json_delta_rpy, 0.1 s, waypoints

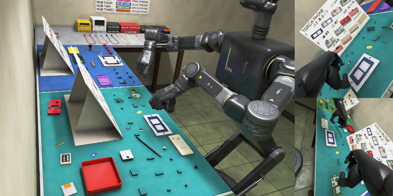R 403 -269 132, 0 0 -100, 61 79 0, 17, tips 16 24 106, 17 69 106, 6 43 73, -10 40 65, -21 39 59. L 448 16 103, 0 0 -100, -93 37 0, 17, tips 17 -24 106, 17 -68 106, 6 -43 73, -10 -40 65, -22 -39 59. Base. Camera 908 790 634, -39 -79 -47, -92 39 12

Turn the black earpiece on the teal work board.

{"right": {"position": {"x": 7.8, "y": 15.4, "z": -23.0}, "rotation": {"roll": 0.0, "pitch": -0.2, "yaw": 7.0}, "grip": 0.16, "thumb": {"thumb_x": 0.9, "thumb_y": 3.2, "thumb_z": -0.7}, "index": {"index_x": 0.5, "index_y": -4.2, "index_z": -0.6}, "middle": {"middle_x": 0.0, "middle_y": -0.1, "middle_z": 0.0}, "ring": {"ring_x": 0.1, "ring_y": 0.2, "ring_z": -0.3}, "little": {"little_x": 0.0, "little_y": -0.5, "little_z": 0.7}}, "left": {"position": {"x": -3.3, "y": 28.6, "z": -27.6}, "rotation": {"roll": -0.4, "pitch": 0.0, "yaw": -3.7}, "grip": 0.19, "thumb": {"thumb_x": 0.5, "thumb_y": 0.2, "thumb_z": 0.1}, "index": {"index_x": -0.2, "index_y": -0.2, "index_z": 1.2}, "middle": {"middle_x": 0.0, "middle_y": 0.0, "middle_z": 1.2}, "ring": {"ring_x": 0.0, "ring_y": 0.5, "ring_z": 0.8}, "little": {"little_x": 1.1, "little_y": 0.0, "little_z": 1.1}}}
